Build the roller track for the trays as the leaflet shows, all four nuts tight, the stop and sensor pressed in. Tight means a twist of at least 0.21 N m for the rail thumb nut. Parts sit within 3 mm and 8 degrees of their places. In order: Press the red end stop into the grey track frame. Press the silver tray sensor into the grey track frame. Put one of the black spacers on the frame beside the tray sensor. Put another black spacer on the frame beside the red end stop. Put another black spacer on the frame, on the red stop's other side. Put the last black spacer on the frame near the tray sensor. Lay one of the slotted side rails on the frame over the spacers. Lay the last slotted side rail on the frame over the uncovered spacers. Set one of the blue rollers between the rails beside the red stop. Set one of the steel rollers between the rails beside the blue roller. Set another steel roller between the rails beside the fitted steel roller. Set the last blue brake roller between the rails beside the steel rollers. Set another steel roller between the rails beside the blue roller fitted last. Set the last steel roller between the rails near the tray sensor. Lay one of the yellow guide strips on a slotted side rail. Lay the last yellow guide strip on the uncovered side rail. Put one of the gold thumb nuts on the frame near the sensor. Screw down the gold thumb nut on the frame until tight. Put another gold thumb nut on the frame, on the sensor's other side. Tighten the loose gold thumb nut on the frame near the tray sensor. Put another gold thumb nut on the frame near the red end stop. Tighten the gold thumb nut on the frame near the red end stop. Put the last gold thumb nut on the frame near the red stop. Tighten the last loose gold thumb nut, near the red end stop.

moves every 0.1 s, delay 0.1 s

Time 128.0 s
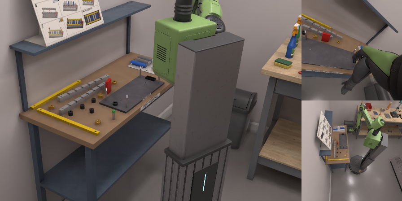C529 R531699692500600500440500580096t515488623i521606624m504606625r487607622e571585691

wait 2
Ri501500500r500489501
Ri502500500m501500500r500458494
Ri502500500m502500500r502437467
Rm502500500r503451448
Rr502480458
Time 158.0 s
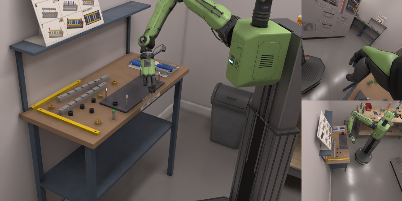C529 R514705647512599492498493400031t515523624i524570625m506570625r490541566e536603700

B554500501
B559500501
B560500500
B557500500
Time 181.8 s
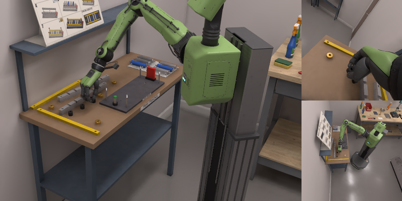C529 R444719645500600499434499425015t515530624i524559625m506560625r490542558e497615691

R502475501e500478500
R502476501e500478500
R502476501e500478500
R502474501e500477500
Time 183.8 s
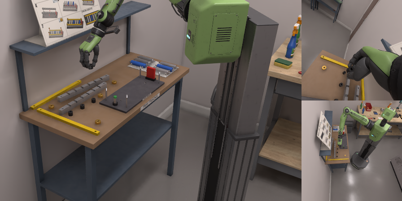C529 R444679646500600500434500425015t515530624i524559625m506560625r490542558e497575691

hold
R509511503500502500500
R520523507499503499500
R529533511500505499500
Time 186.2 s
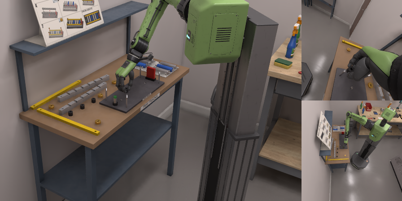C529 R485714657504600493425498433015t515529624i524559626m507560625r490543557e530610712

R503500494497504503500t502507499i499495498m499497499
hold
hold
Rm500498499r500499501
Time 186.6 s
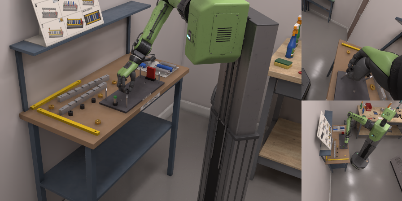C529 R486714656501600490423495436015t515529625i524559625m506559625r490543557e535613713

hold
hold
R500502500
R500507500e499507500
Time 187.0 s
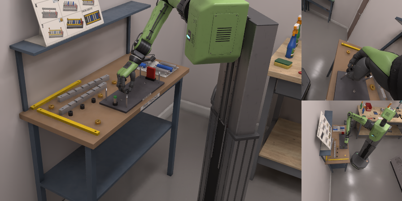C529 R486714656501600490423495436015t515529625i524559625m506559625r490542557e535613713

R500512500e499512500
R500511499e499511500
R500506499
hold
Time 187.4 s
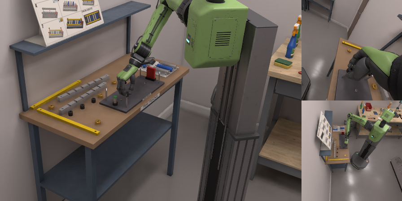C529 R486718656501600490423495436015t515529625i524559625m506559625r490542557e535617713

Rt500508498
hold
hold
hold
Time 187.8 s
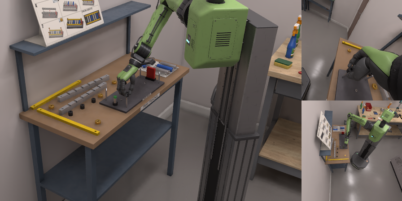C529 R486718656501600490423495436015t514529625i524559625m506560625r490542557e535617713

R500505500e499505500
R500513499e499513500
R500522499e502521500
R499526499e504525501
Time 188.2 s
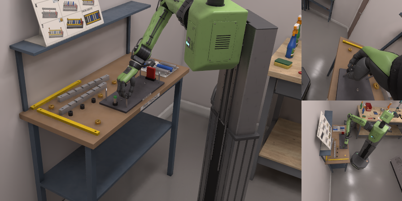C529 R486723656501600490423495436015t514529625i524559625m506560625r490542557e535622713

R499527499e505526501
R499526499e502524500
R499521499e496520499
R499513499e494511499
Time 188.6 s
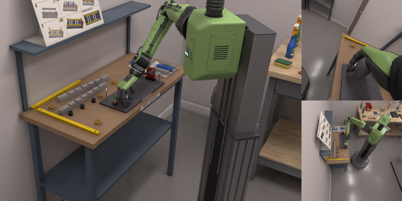C529 R486734656501600490423494436015t514529624i524559625m506560625r490542557e535633713

hold
hold
hold
Rt502508498m500498500r500500499
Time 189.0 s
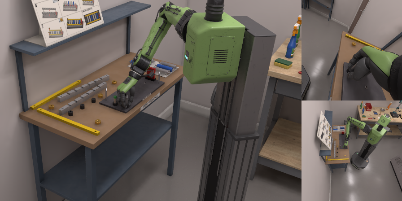C529 R486735656501600491423495436015t514529624i524559625m506560625r490542557e535634713

Rt502507498i500496499
Rt501503500i500498500m500499500r500501500
Rt499500500i499500500m500500499r500500501
R500500499t499498500i499501499m500502499
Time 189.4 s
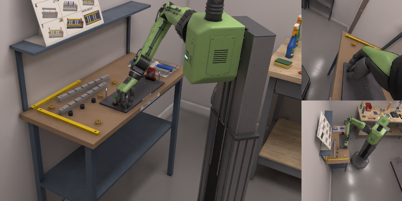C529 R486735656501600490423495436016t514528625i524559626m506560625r490543557e535634713

Rt500497500i500503500m500503500
Rt500496500i500504500m500504500
Rt501494500i500509500m500508500r500499502
Rt501497500i500508500m500507500r500499505
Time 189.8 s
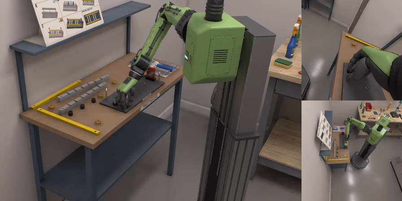C529 R486735656501600490423495436026t514524625i523564625m506565625r490542558e535634713

Rr500499505
Rr500499505
Rt500501500
Rr500500502
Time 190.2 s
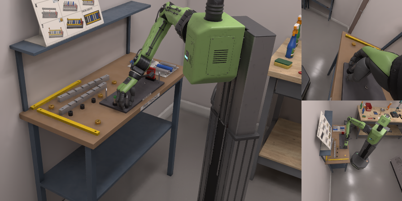C529 R486735656501600490423495436031t515523625i524570625m506570625r490540565e535634713

Rr500500501
Rr500500501
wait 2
R500498500
R500492500e499491500
R500486500e499486500
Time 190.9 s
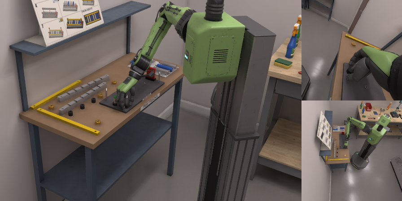C529 R486733656501600490423495436031t515523625i524570625m506570625r490540566e535632713

R500486500e500486500
hold
hold
hold
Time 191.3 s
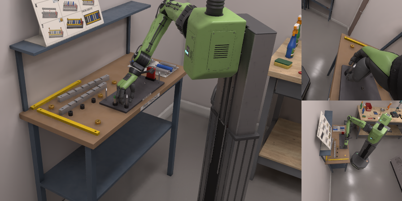C529 R486730656501600490423495436031t515523625i524570625m506570625r490540566e535629713

hold
R500499499
R500499499500499500500t500498500i500502500m500502500
R498498502502495500500
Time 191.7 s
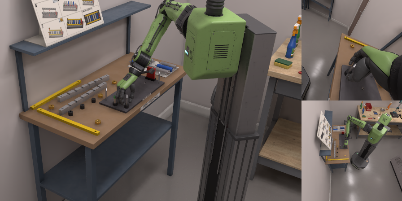C529 R485730656501600490424495436032t515523625i524570625m506570625r490540566e534629713

R495497505504490499500
R491495505505486498500
R487493503505484498500
R483488497503483498500
